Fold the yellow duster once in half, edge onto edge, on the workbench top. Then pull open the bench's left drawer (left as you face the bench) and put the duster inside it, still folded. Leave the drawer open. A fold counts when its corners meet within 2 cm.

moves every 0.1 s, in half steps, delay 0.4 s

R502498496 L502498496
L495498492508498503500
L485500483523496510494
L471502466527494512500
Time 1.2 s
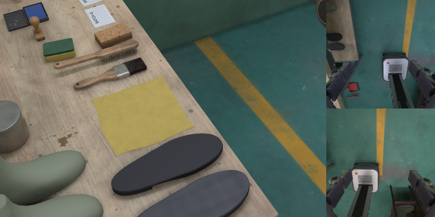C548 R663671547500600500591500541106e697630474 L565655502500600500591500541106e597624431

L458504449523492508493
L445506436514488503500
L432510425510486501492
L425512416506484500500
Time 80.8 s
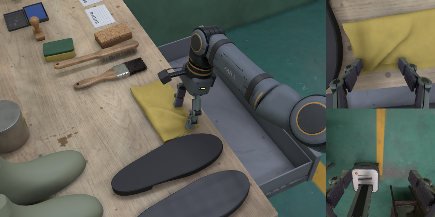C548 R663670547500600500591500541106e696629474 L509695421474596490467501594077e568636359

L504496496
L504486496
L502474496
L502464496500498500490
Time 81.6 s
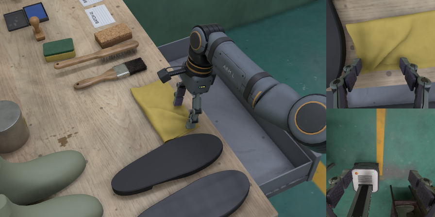C548 R663670547500600500591500542106e696629474 L509691421475596490466501594077e566634357

L486488479512492477500
L489488483510494479488
L493490487509494483500
L497492490505496490500
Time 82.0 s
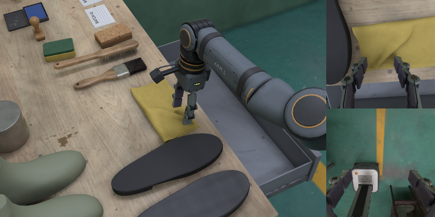C548 R663670547500600500591500541106e696629474 L506688418489599495462501592037e562628356

L500494494504498496500
hold
L502498498500500500500
L504498498
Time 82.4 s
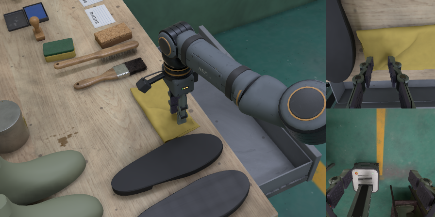C548 R663670547500600500591500542106e697629474 L504687416499600500459500591030e560624356

hold
L504500498
L504504496
L503508494
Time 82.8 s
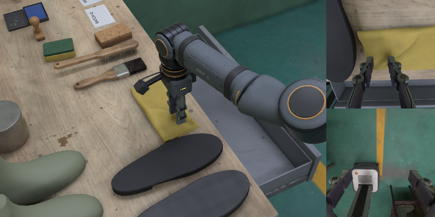C548 R663670547500600500591500541106e697629474 L504687416500600500459500591030e560624356

L503510494
L503510494
L503508494
L503508494
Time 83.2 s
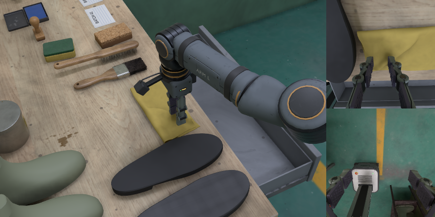C548 R663670547500600500591500541106e697629474 L504689415500600500459500591030e560625356

L504508496
L504510496
L504510496
L504510496
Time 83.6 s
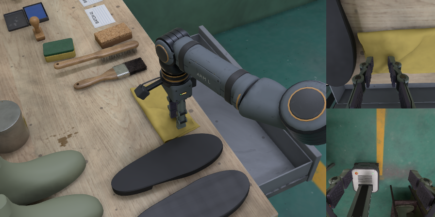C548 R663670547500600500591500542106e696629474 L504691414500600500459500591030e561625356

L504510498
L504510498
L504510498
L504496498
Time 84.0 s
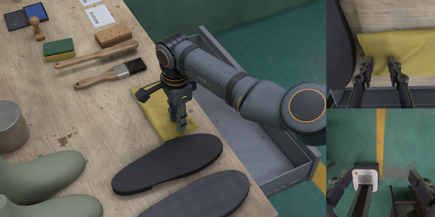C548 R663670547500600500591500541106e697629474 L504693414500600500459500591030e561626356

hold
hold
L502498500
hold
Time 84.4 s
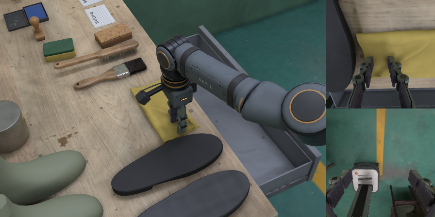C548 R663670547500600500591500541106e696629474 L504694414500600500459500591030e562627357

hold
L504502498500500500500
L504508500500500500490
L502506502
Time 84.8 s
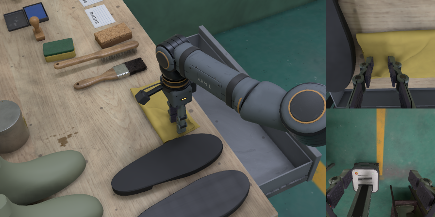C548 R663670547500600500591500542106e696629474 L504694414500600500459500591030e562627357

L500506506500500500490
L497506510
L495506512500500500490
L497506512500500500490
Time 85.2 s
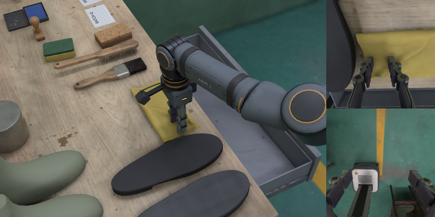C548 R663670546500600500591500541106e696629474 L504694414500600500459500591029e562627357

L497506510500500500490
L499506508502500502490
L500506504502500502493
L502506500502500502495
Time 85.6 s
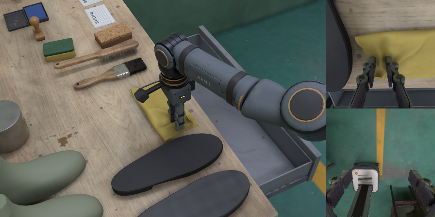C548 R663670547500600500591500541106e696629474 L503694416501600499459501591017e562629361

L502504498500500500500
hold
hold
hold
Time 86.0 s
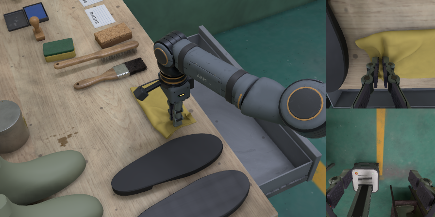C548 R663670547500600500591500541106e696629474 L503694417500600500459500591006e562630362

hold
L504506498502500500504
L504506498502500500495
hold
L502506498500500500500
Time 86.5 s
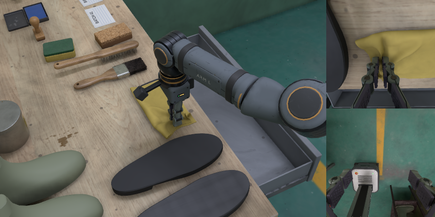C548 R663670547500600500591500541106e696629474 L503694417500600499459501591006e562630363

hold
L504502500
L502490504
L501476510
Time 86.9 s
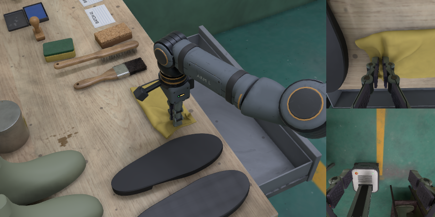C548 R663670547500600500591500541106e696629474 L503694417500600500459500591005e562630362

L496454520
L494438527
L494428531
L497424532
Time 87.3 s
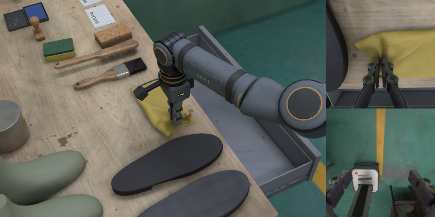C548 R663670547500600500591500542106e696629474 L502693418500600500459500591003e562629363

L497420532504500506500
L501414534511502511500
L505410534517504515500
L509406535519506516500
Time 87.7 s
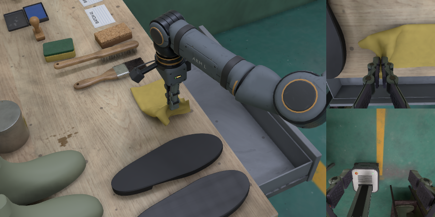C548 R663670547500600500591500541106e697629474 L501681424500600500459500591003e560627368

L514408543521506516500
L522416550521506516500
L535438563521506510500
L548462572520506504500
